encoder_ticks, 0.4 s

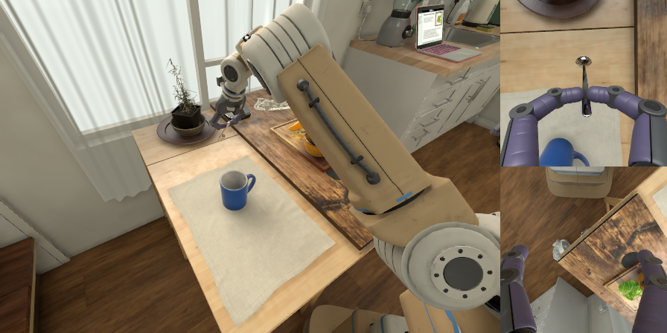R joints 153 -18 -127 52 75 106 -141, 281 40 354, 0 0 -100, 0 100 0, 126, tips 0 -74 146, 0 74 147. L joints -33 136 0 68 -42 29 -115, 468 667 150, 28 28 -92, 70 -71 0, 2, tips 0 12 130, 0 -7 131. Torso joints 339. Camera -125 466 554, 72 14 -68, 21 -98 2
3786,1839,605,2644,2907,3253,440,126,0,-74,146,0,74,147,1677,3601,2047,2820,1571,2382,736,2,0,12,130,0,-7,131,339

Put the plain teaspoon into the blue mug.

3786,1838,602,2644,2911,3250,442,126,0,-74,146,0,74,147,1866,3630,2002,2919,1419,2475,675,0,0,3,125,0,4,123,340
